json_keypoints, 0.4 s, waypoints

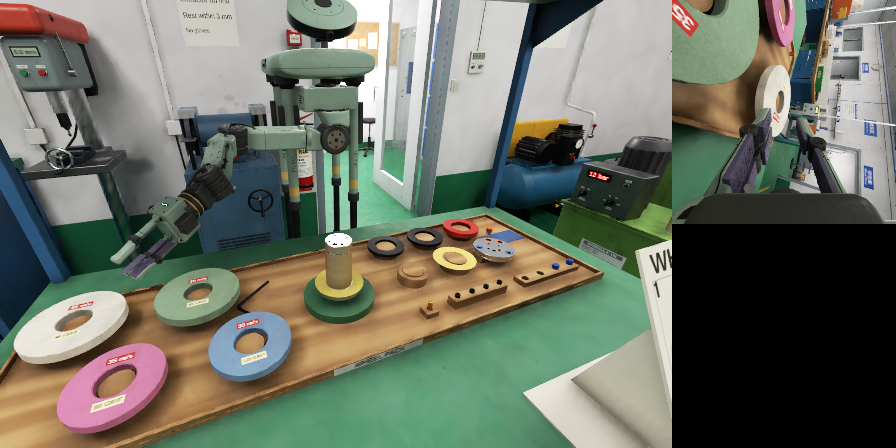R 773 -584 94, 66 -67 -34, 24 -24 94, 32. Base. Camera 1360 -361 418, -85 28 -45, 32 95 -1
{"arm": {"points": [693.5, -504.6, 135.4, 766.8, -578.2, 70.1, 779.5, -590.6, 118.6]}, "base": [0.0, 0.0, 0.000]}

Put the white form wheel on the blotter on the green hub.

{"arm": {"points": [692.3, -503.8, 100.8, 766.2, -577.1, 35.6, 778.5, -589.7, 84.3]}}
